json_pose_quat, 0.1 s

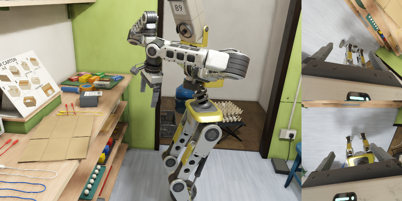R 277 30 375, 0 0 -100, 0 -100 0, 110. L 318 339 293, 11 -18 -98, 27 -94 20, 110. Base. Camera 430 1300 675, -12 -92 -38, -99 12 1
{"right": {"position": [0.277, 0.030, 0.375], "rotation": [0.000, -1.000, 0.000, 0.000], "gripper": 0.110}, "left": {"position": [0.318, 0.339, 0.293], "rotation": [0.095, 0.985, 0.140, 0.041], "gripper": 0.110}, "base": [0.000, 0.000, 0.000]}

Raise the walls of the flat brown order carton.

{"left": {"position": [0.348, 0.329, 0.279], "rotation": [0.172, 0.952, 0.247, 0.059]}}
